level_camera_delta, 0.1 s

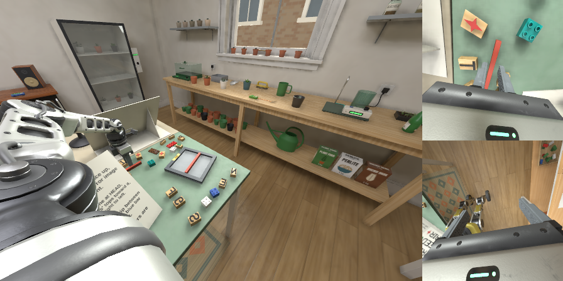R 439 134 -101, 0 100 0, 77 0 -64, 110. L -415 505 510, 0 100 0, 78 0 -63, 24. Base. Head 40 36. Camera 1374, 0 59 81, 100 0 0

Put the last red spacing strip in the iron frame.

R500500500 L500503500500500500500 B500500500
